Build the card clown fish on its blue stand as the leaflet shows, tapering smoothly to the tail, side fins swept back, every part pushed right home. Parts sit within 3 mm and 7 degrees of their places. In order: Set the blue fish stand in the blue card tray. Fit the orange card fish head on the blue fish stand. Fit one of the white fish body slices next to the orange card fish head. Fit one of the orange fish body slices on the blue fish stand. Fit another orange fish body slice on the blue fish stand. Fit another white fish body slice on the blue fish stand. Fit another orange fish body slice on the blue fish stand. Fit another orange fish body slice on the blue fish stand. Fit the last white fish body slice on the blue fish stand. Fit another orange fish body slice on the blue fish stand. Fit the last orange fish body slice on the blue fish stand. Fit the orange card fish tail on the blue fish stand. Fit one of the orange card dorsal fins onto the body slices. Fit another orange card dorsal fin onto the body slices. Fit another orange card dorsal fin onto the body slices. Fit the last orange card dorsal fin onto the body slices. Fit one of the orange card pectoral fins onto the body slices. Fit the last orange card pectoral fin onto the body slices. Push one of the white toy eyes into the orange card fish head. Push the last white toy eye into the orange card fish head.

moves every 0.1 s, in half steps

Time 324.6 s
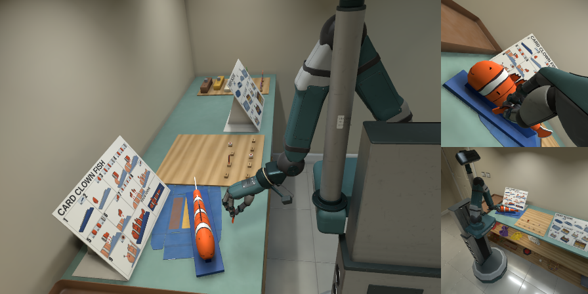C531 R496670435467594510406468490000t515538624i524551626m506552625e566545436

hold
R495500497500500513500
R489500499499500529500
R484502496496500543500
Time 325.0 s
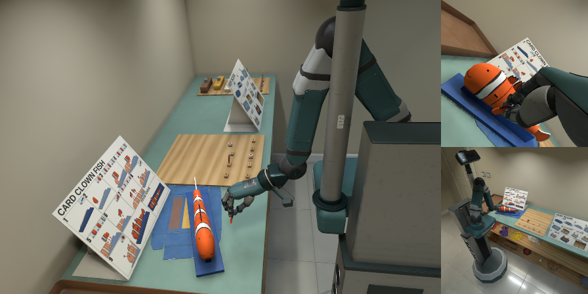C531 R494670435458590510409459490000t516538624i524551626m507552625e562548436

R483504494495500554500
R488506494496500547500
R495506497498500526500
R500502500500500509500
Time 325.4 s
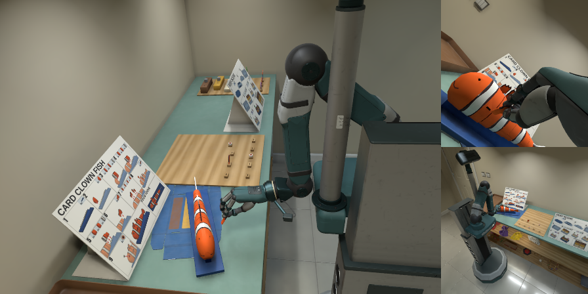C531 R490670434434574508425434491000t516538624i524551626m507552625e546561436

hold
hold
hold
R488508496499500511500
